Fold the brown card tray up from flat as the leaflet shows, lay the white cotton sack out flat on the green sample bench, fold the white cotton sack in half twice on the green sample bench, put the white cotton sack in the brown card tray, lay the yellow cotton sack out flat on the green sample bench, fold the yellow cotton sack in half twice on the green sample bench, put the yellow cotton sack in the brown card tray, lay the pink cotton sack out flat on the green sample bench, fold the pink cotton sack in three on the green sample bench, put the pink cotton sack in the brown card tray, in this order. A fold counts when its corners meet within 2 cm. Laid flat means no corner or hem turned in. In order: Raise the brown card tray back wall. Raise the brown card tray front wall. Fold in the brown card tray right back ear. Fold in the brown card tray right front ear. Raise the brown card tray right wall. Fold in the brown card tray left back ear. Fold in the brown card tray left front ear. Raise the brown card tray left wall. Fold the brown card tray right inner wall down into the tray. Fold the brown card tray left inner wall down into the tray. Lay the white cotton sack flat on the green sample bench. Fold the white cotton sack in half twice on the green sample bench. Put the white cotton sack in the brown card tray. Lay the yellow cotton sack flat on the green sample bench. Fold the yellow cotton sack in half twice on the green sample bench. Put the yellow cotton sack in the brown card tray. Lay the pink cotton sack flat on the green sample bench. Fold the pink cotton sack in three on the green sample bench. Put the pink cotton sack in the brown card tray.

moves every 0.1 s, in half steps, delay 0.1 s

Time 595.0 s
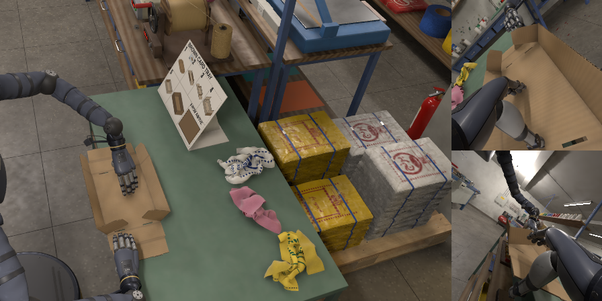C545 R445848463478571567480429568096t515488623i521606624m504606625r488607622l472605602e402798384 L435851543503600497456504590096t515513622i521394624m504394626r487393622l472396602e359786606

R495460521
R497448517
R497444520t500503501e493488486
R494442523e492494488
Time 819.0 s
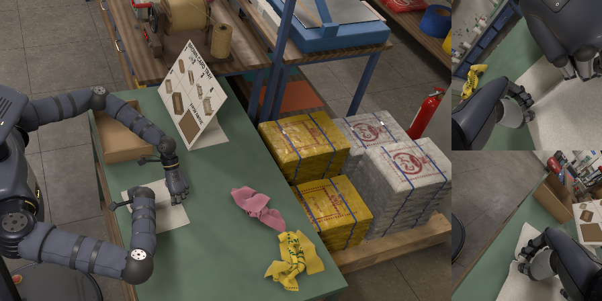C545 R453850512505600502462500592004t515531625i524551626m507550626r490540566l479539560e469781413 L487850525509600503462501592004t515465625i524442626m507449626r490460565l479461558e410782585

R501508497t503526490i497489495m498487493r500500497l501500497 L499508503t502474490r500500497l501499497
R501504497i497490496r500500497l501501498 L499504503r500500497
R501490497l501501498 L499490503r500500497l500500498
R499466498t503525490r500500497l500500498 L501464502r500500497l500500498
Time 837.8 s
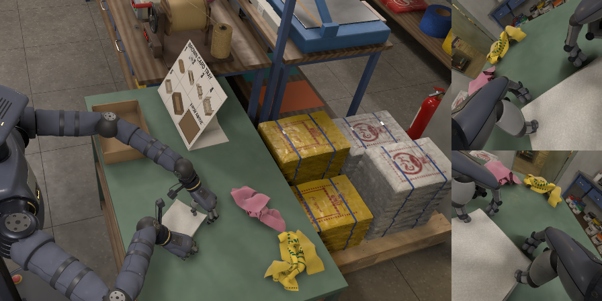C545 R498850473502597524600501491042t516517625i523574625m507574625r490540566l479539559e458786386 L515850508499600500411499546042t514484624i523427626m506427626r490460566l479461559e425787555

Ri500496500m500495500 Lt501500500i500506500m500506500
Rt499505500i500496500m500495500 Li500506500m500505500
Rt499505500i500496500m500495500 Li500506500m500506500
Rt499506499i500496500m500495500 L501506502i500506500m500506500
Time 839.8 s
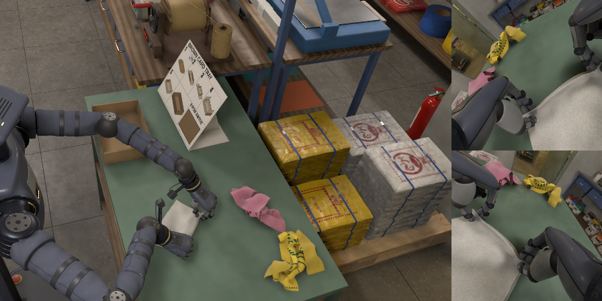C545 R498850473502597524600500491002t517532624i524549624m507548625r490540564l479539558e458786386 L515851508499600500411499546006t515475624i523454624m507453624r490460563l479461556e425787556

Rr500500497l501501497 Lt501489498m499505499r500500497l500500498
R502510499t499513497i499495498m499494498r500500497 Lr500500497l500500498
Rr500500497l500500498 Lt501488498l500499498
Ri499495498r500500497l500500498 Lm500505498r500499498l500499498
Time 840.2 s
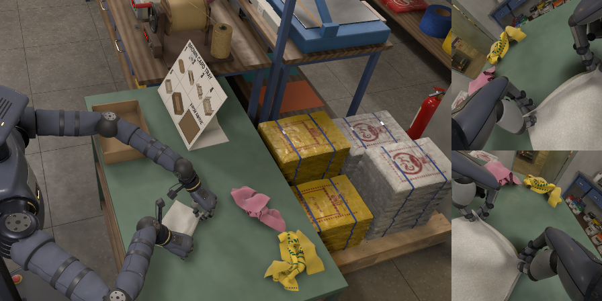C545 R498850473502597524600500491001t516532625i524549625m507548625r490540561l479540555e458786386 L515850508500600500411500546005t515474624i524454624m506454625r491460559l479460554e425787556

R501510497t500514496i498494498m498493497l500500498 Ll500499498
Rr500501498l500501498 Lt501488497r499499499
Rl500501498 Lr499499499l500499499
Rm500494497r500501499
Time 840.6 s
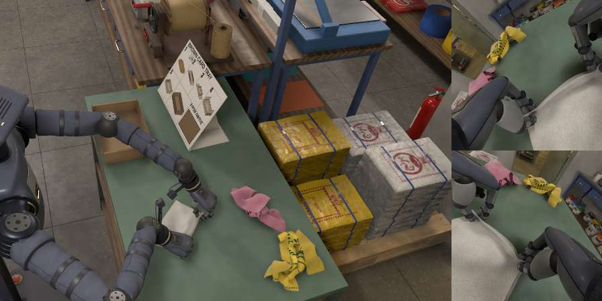C545 R498850473502597524600500491000t517533625i523548625m506547626r490540558l479540553e458786386 L515850508500600500411500546005t515474624i524454624m507454625r490459557l479459552e425787556

Rr499501499l500501499 Lr500499499
Rt500520493i498492496m500491495 Lt502482495i497507497m498507496r500498499
Rt501526490i497489495m499489493r499502499 L501506502t502476493i496509496m498509494
R499506498 L501504502m498510494
R499500498t501526490 L501498502t502477493
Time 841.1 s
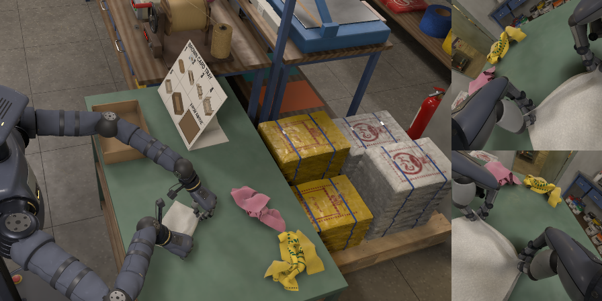C545 R498850473502597524600500491000t517533625i524548625m508547625r490542557l478542551e458786386 L515850508500600500411500546002t515472624i523455624m505455625r490457556l478458551e425787556

R500484500 L499482503i497509496
R495460503m500490494 L496456505
R493446504t500522492i495491496m500492495r500501499 L494444505t502478492m498510494
R493450504t499515495i496494497m500495497 L494450505
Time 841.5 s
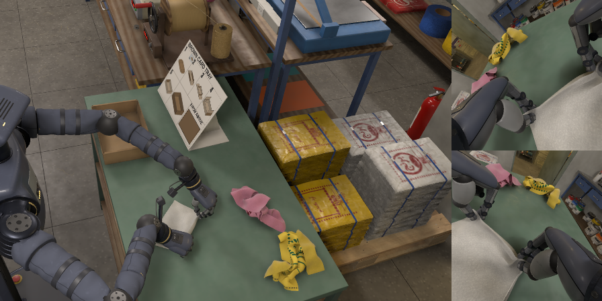C545 R498846473502597523600501490000t517534625i525548625m505546624r490543556l478542551e458785386 L515846508499600500411499546000t515470624i525456624m507454625r490457556l478458551e425785558

R495468503t499513496i497494498m499496498 L495468503
R498488501 Li496507497
hold
R500500500
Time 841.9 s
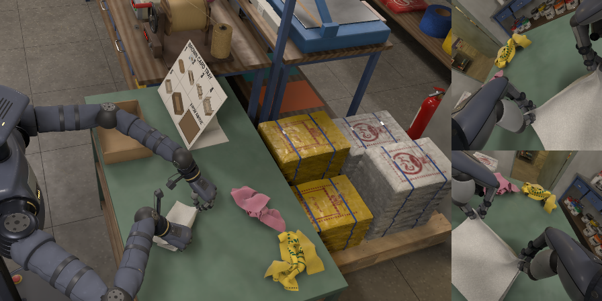C545 R496839474502597523600500490000t517534625i524549625m507546625r490543556l478542551e458782385 L514839509500600500411500546000t515470624i524456623m505454625r490457556l478458551e424781560

hold
hold
hold
L500500500
R500498500 L500496500
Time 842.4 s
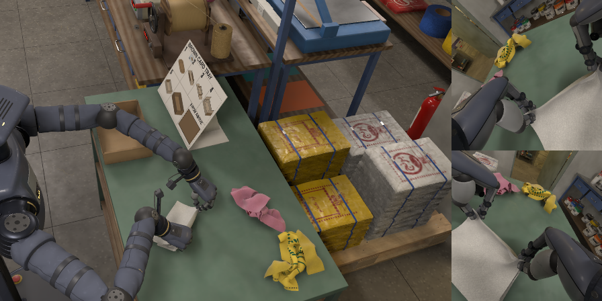C545 R496839474502597523600500491000t517534625i524549625m507546625r490543556l478542551e458782385 L514839509499600500411499546000t515470624i524457623m505454625r490457556l478458551e424781560

R500482500 L500482500
R500464500 L498464501500498500500
R502444499500498500500e500472496 L498442501
R503428496500496500500e498464492 L501426502500496500500e501452506
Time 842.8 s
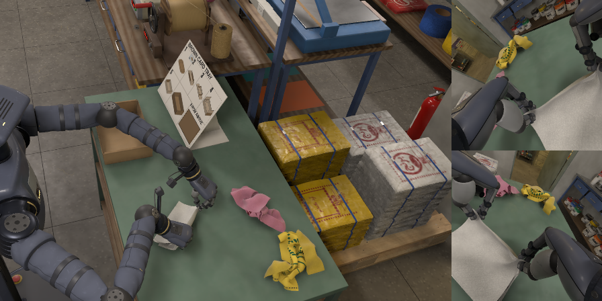C545 R497835474502597523600500491000t517534625i524549625m507546625r490543556l478542551e458781385 L514835509499600500411500545000t515470624i524457623m505454625r490457556l478458551e424779561

R510420493500494500500 L506420499498494501500
R518424491500494500500 L511422495498494501500
R518440491500494500500 L512440494500496500500
R514458493 L512458496500496500500
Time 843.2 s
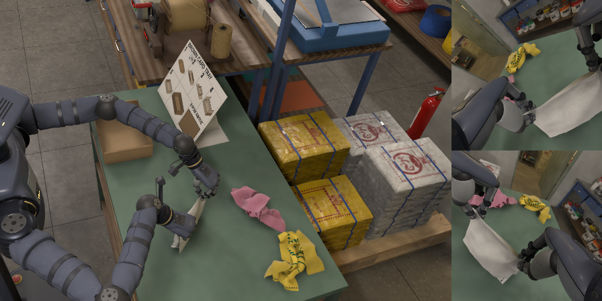C545 R498821473501597523600500494000t517534625i524549625m507546625r490543556l478542551e457774383 L514821509499600499409500542000t515470624i524456623m505454625r490457556l478458551e425770560

R507478496 L506478499
R502492499 L500492500
hold
hold
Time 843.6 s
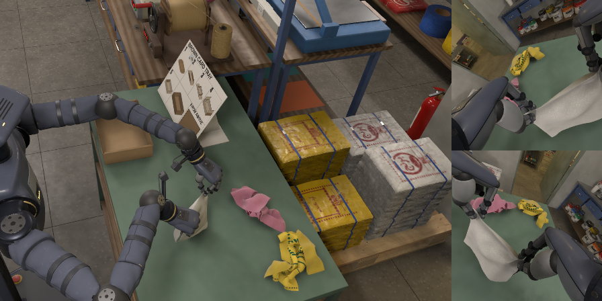C545 R501813471501597523600500496000t517534625i524549625m507546625r490543556l478542551e456772382 L516813507499600499408500540000t515470624i524456623m505454625r490457556l478458551e425767558

hold
hold
hold
hold
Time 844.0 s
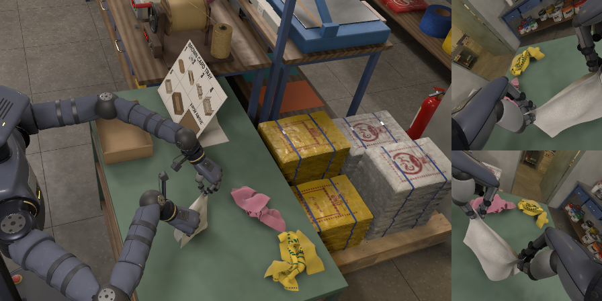C545 R501813471501597524600500496000t517534625i524549625m507546625r490543556l478542551e456772382 L516813508499600499408500540000t515470624i524456623m505454625r490457556l478458551e425767558

hold
hold
hold
hold
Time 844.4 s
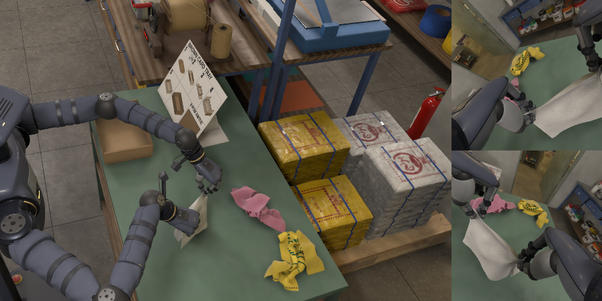C545 R501813471501597523600500496000t517534625i524549625m507546625r490543556l478542551e456772382 L516813508499600499408500540000t515470624i524456623m505454625r490457556l478458551e425767558

hold
hold
hold
hold
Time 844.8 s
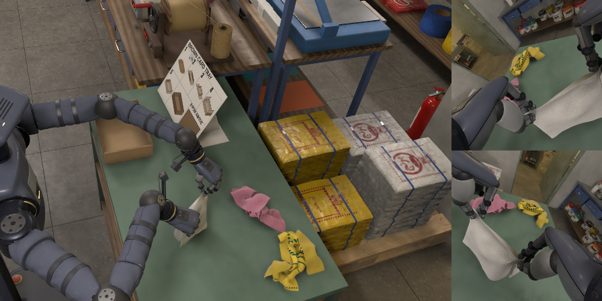C545 R501813471501597523600500496000t517534625i524549625m507546625r490543556l478542551e456772382 L516813508499600499408500540000t515470624i524456623m505454625r490457556l478458551e425767558

hold
hold
Lt502480494i497504498m500506495
Lt501493498i500491502m501491499r500501504l501501503
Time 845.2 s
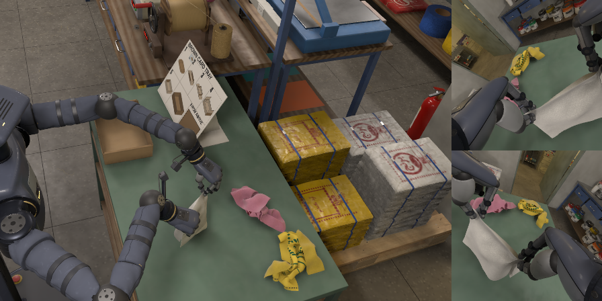C545 R501813471501597523600500496000t517534625i524549625m507546625r490543556l478542551e456772382 L516813508499600499408500540000t515470624i524456623m506454625r490457556l478458551e425767558

L500498500t501507500i502475503m500478501r500502508l501503505
Lt500513501i501470502m500477501r500501506l500502504
Lt500516501i499474499m499477501l500501502
Lt500509501i498486499m500487500r500500502l500500502
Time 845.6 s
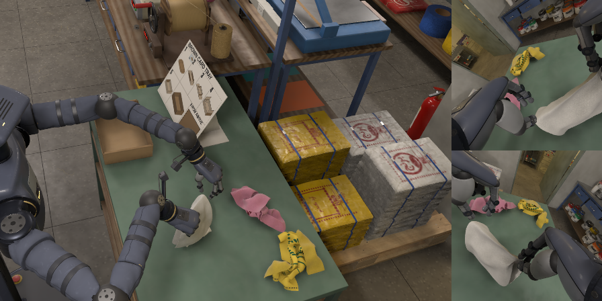C545 R501813471501597523600500496000t517534625i524549625m507546625r490543556l478542551e456772382 L516813508499600499408500540031t515478624i525431626m507432625r490459563l478461556e425767558

Lt500503500i499495499r500500502
Lm500499500
Lr500500502l500500502
Lr500501501
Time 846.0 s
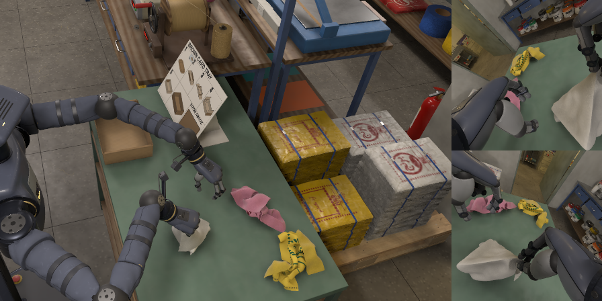C545 R501813471501597523600500496000t517534625i524549625m507546625r490543556l478542551e456772382 L516813508499600499408500540046t515484624i523423625m506423625r490459565l478461558e425767558

Lr500501501
L500498500
L499494503
R500498500 L497492504
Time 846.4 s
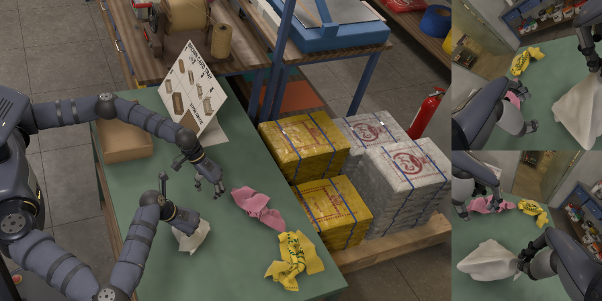C545 R501813471501597523600500496000t517534625i524549625m507546625r490543556l478542551e456772382 L516812508499600499408500540046t515484624i523423625m506423625r490460566l478461559e425767558

R500492500 L491478518500498500500
R500480500 L481458537502494499500
R498472501 L472440555502492499500
R497468504 L466432565500490500500e466456558
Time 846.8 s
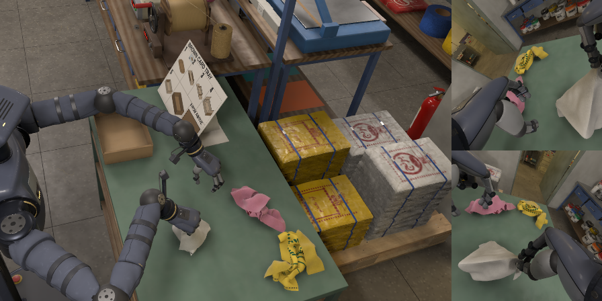C545 R501811471501597524600500496000t517534625i524549625m507546625r490543556l478542551e456771382 L514806513500600500407500537046t515484624i523423625m506423625r490460566l478461559e423764562

R496462506497494499500 L455440570498490501500e459458566
R492458511493488499500 L442462572501490502500
R488456515490484498500 L433482572501490502500
R484454522487480497500e509472518 L425494574500492500500
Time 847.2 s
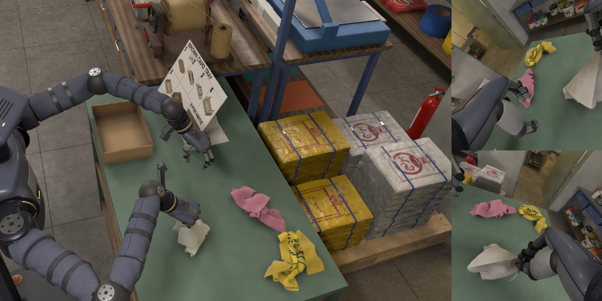C545 R500802473500598520600500502000t517534625i524549625m507546625r490543556l478542551e457768383 L503795528500600500405500530046t515484624i523423625m506423625r490460566l478461559e414756577

R484452522487480497500e509468522 L421498574498492501500
R482452523487480497500e510472524 L421500574499490503500
R483452520488478499500e508472525 L423500573501490502500
R485454519487478500500 L423500573501492502500
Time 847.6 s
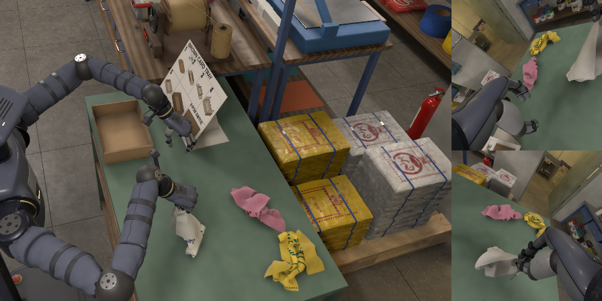C545 R496792477499599511598499517000t517534625i524549625m507546625r490543556l478542551e459762388 L486795545500600500403500523046t515484624i523423625m506423625r490460566l478461559e399756594

R483452520487478497500 L422502571499492503500
R481450523487478497500 L424500570499492503500e415504545
R473444523491476500500 L433504561501494502500
R460434523495472503500 L448510544502496504500
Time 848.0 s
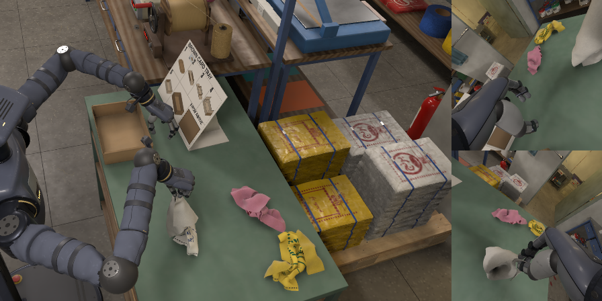C545 R492781482499600501594500534000t517534625i524549625m507546625r490543556l478542551e461756394 L470795560500600500401500517046t515484624i523423625m506423625r490460566l478461559e381757606

R450424521496468506500 L462516526501498506500
R444420522497466508500 L471518517501500506500
R442418523500466509500e497460524 L474520515501500506500
R439416526500466509500e495458525 L474520515
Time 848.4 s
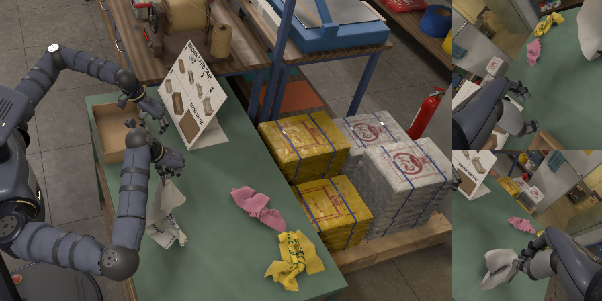C545 R481765486495600498583505555000t517534625i524549625m507546625r490543556l478542551e461749399 L462798566497600501401497516046t515484624i523423625m506423625r490460566l478461559e371759611

R438414525500466509500 L472518516500500504500
R438414525500466509500 L472518516501500506500
R438422523500466509500 L476518514501500506500
R433436518501464511500 L480518513
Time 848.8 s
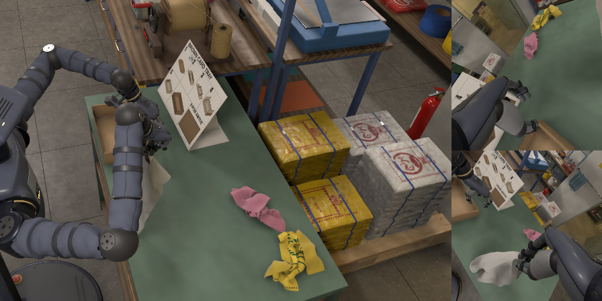C545 R467746492489599496566510575000t517534625i524549625m507546625r490543556l478542551e460740406 L456802570493600501402493516046t515484624i523423625m506423625r490460566l478461559e366761612

R423458512500462513500 L484512508501500502500
R410488503502462517500t499514496 L491504505501500502500
R400508497503460519500e507514501
R398516494504460521500t499516495i498492497m498495497e508516503
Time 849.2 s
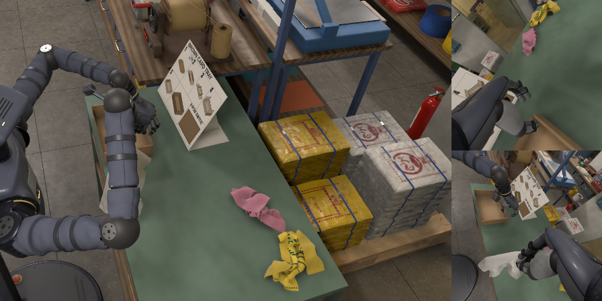C545 R448740494481598493540514590000t517534625i524549625m507546625r490543556l478542551e460737412 L453805572491600501402491516046t515484624i523423625m506423625r490460566l478461559e363762613

R410516494503464519500t499518494m498493497e510518506
R429514498501472515500t500520493i497490496m499492496 L500500500
R457510499501482511500t500522491i496489495m500492495
R482504500t501524490i495489495m501492495
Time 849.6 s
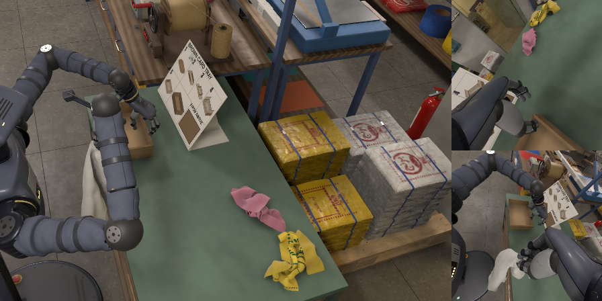C545 R431742493472595489515516598000t517535625i525548625m504543624r490543556l478542551e462740414 L453805571491600501402491516046t515484624i523423625m506423625r490460566l478461559e363762613

Rt500521492i495491496m501494496
Rt499514496i496494498m501497498
Rt499511497
Rm499497498
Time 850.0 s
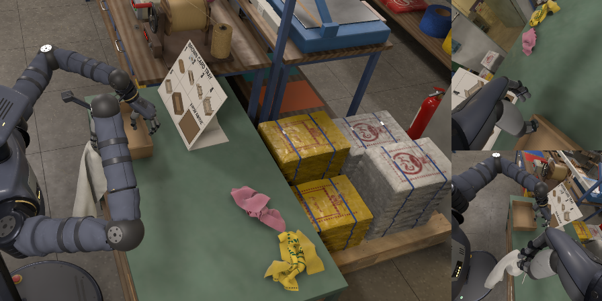C545 R429743493471595489513516598000t517536624i525550626m507545625r490543556l478542551e462741414 L453805571491600501402491516046t515484624i523423625m506423625r490460566l478461559e363762613

hold
Rt499512496
hold
hold
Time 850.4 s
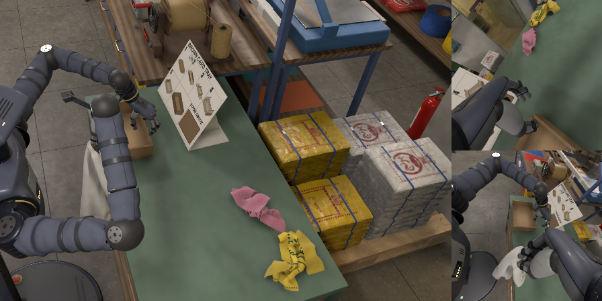C545 R429743493471595489514516598000t517536625i525550626m506545625r490543556l478542551e462741414 L453805571491600501402491516046t515484624i523423625m506423625r490460566l478461559e363762613

hold
hold
hold
hold
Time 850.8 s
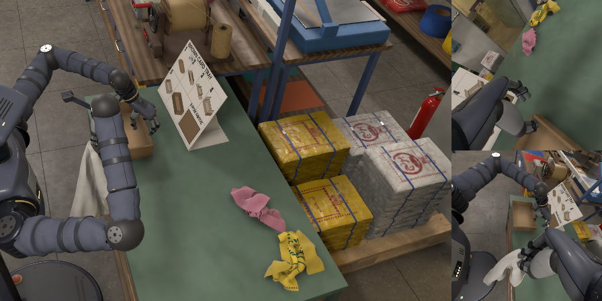C545 R429743493471595489514516598000t517536625i525550626m506545625r490543556l478542551e462741414 L453805571491600501402491516046t515484624i523423625m506423625r490460566l478461559e363762613

hold
R498522501502494499500
R497548504503490501500
R498576505504484503500
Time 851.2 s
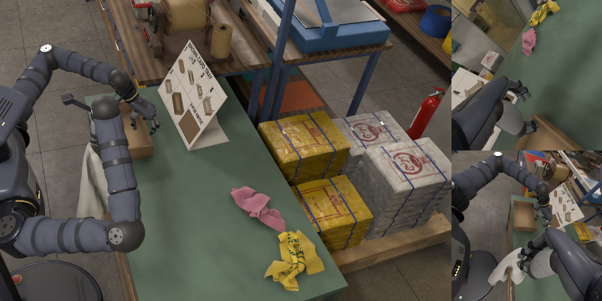C545 R429746493471595488511515598000t517536625i525550626m506545625r490543556l478542551e463742414 L453805571491600501402491516046t515484624i523423625m506423625r490460566l478461559e363762613

R498594505506480504500
R498602505508478503500e515572481
R499604507508478503500t499514495i497491496m499495497
R509602509507480501500t499513496i497492497m499496498
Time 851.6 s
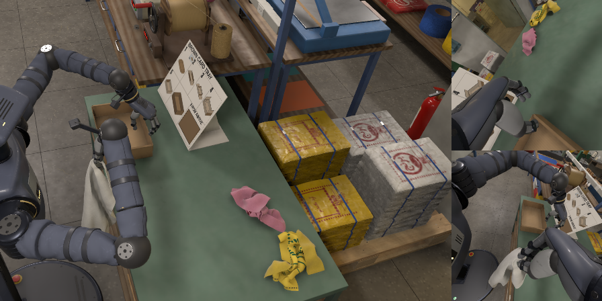C545 R429766495471595488496511599000t517536625i525550626m506545625r490543556l478542551e467756411 L453805571491600501402491516046t515484624i523423625m506423625r490460566l478461559e363762613

R519598511506482499500t499511496m500496498
R531596511505486497500
R537596515506488495500t499513496
R541592515506490495500t499516495i497492497m499495497e495552487
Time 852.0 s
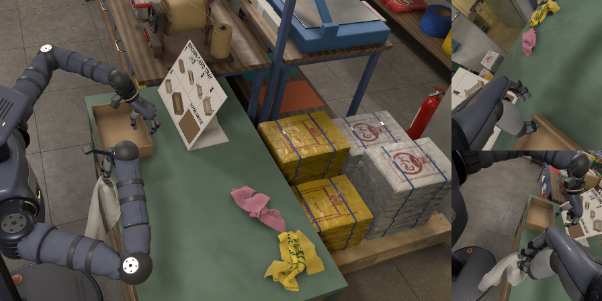C545 R434788497474596489483507598000t517535625i525549625m506545624r490543556l478542551e468772408 L453805572491600501402491516046t515484624i523423625m506423625r490460566l478461559e363762613

R544588516505490493500t500518494i496491496m499494497
R556576521506492490500t500520493i496489496m499493496
R568566528507494487500t500522491i496488495m499492495
R576558531508496485500t500524490i495486494m498491494
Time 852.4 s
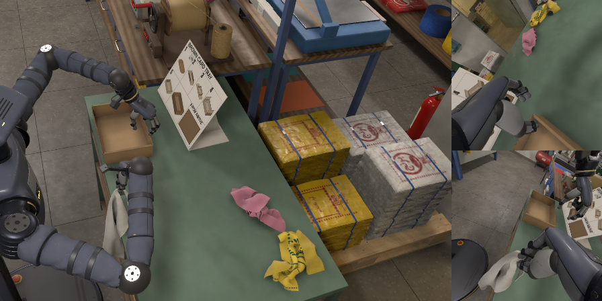C545 R445806502480598492477503597000t518536625i525549625m507545625r490543556l478542551e467783407 L453805571491600501402491516046t515484624i523423625m506423625r490460566l478461559e363762613

R578556530507496483500i494488495
R578556530507496483500i494488495m500492495
R580556529507496483500 L499500498
R583550530507498483500i499486494e501514520 L497504495501498502500
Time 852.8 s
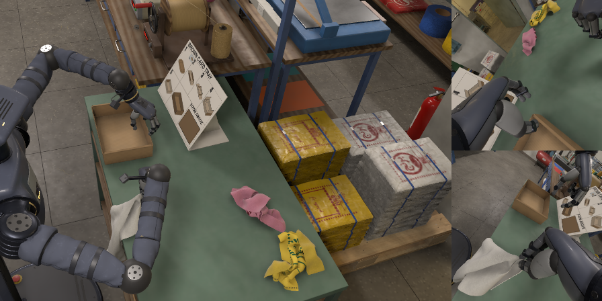C545 R463819508492600496474501596000t516536624i521550625m506544624r490543556l478542551e467789411 L453805571491600501402491516046t515484624i523423625m506423625r490460566l478461559e363762613

R584542533507498483500e503508528 L493508490499496503500
R587534534508500480500e503508532 L490510485499494503500
R587532534509500478500e502512535 L486512482500494504500
R588530536509500478500e502508535 L485512479500494504500
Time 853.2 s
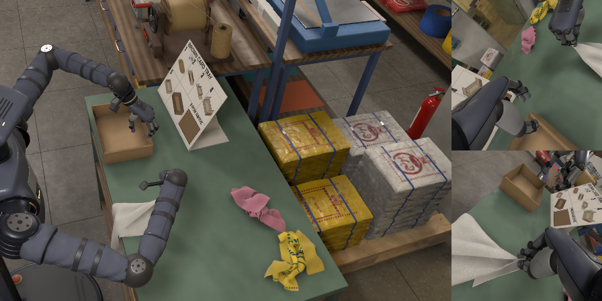C545 R482828515505600501473500596000t518536625i526549625m507544624r490543556l478542551e467792417 L451806569489599501401489512046t515484624i523423625m506423625r490460566l478461559e363762613

R590528535510500479500 L486512478502494504500
R592528534510500479500 L489514479502494504500
R590530535509500478500 L490516476500494504500
R588534536509502478500 L492520471500494504500
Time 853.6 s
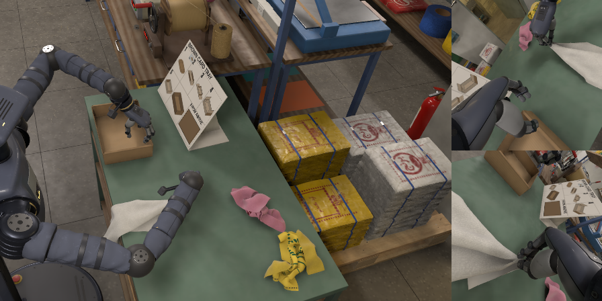C545 R503835523520598507472498596000t518536625i526549625m507544624r490543556l478542551e468794426 L448809564486599501401486508046t515484624i523423625m506423625r490460566l478461559e365762613

R588536536509502478500i494488495 L493524465500494504500
R587538534511500477500 L497524463499494503500e525492492
R584536533511500477500 L497524463499496503500e525494492
R568528528508500480500 L498518470501496502500
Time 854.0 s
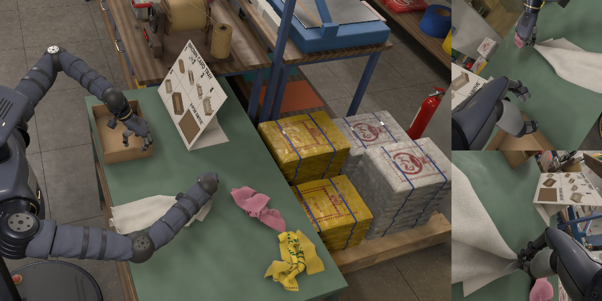C545 R523844531535593513472497596000t518536625i526549625m507544624r490543556l478542551e466797439 L447814557484599500401484503046t515484624i523423625m506423625r490460566l478461559e369762612

R549518522505500484500 L498514479
R526508511 L499508489
Rt499521492i495489495m498493496 L498502496
Rt499519493i495490496m499494497
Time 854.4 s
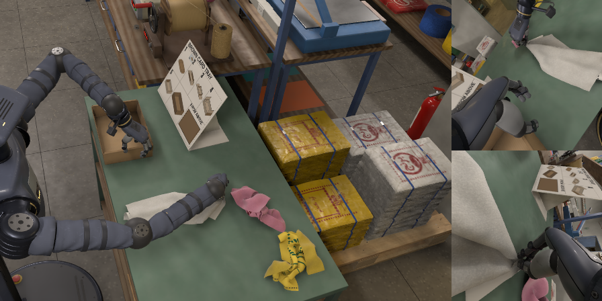C545 R532847534543589516471497596000t518536625i526549625m507544624r490543556l478542551e463797451 L447817553483599500402483502046t515484624i523423625m506423625r490460566l478461559e373762610

Rt498512496i496493497m499497498
hold
hold
Rt498510497i498496499m499501500r500500501 Lt500502500i500498500m500498500
R500498500t498499499i501510502m501514502r500499502l501498502
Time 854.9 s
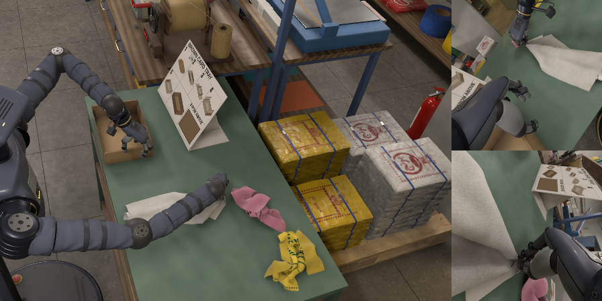C545 R532847534544589516471497596000t518535625i524548625m507544624r490543556l478542551e464798450 L446817553483599500402483502046t515484624i523423625m506423625r490460566l478461559e373762610

Rt498486500i501522502m501524502r500499505l500499504 Lm500498500
Rt498481500i500525501m500526501r500498505l500498505
Ri499520499m499521500
Ri499511498r500500502l500500502
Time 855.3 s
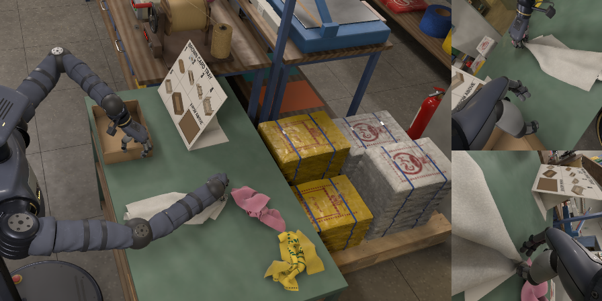C545 R532847534544589516471497596034t515521625i525570627m507569626r490541561l478540555e464797450 L447817553483599500402483502049t515485624i524421625m506421625r490460566l478461559e373762610

Rr500500502l501500502
Rr500500502
Rr500500502
Rr500500502l500500502
hold
R500498500r500499501
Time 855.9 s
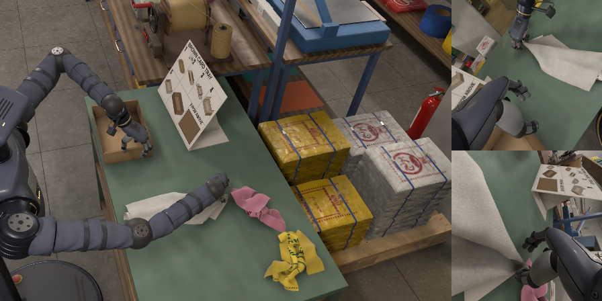C545 R532847534544589516471497596046t515516625i524577625m506577626r490541565l479539559e464797450 L446817553483599500402483502049t515485624i524421625m506421625r490460566l478461559e373762610

R499496498r500499501
R499494498501502502500
R495484489502506513500
R489466479503512528500
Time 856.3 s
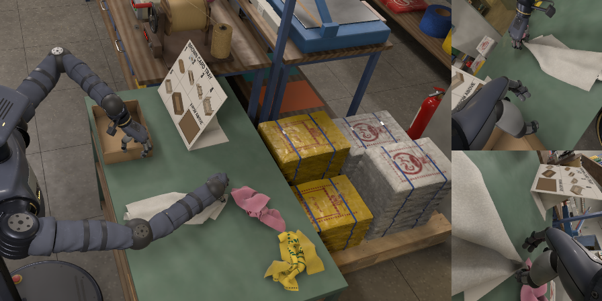C545 R531846534542589516473496596046t515516625i524577625m506577626r490540566l478539560e464797450 L446817553483599500402483502049t515485624i524421625m506421625r490460566l478461559e373762610

R485452470505518540500
R482448464506520546500
R477448460503522546500e514476461 L500502496501498502500
R470452455501524542500 L499504494
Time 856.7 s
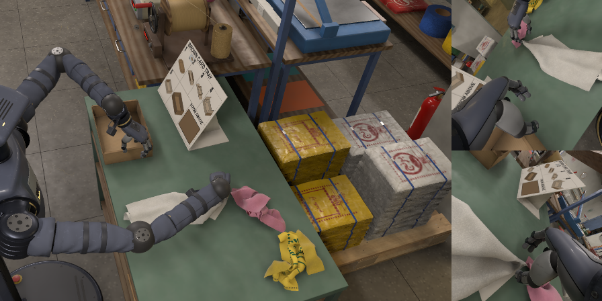C545 R528837528520597516486487598046t515516625i524577625m506577626r490540566l478539560e466794445 L446817553483599500402483502049t515485624i524421625m506421625r490460566l478461559e373762610

R464460447498526530500 L499508485500496500500
R455470442493530517500 L497512477500492500500
R446478438489532510500 L496516471500490500500
R438480431488534506500 L496518466500488500500
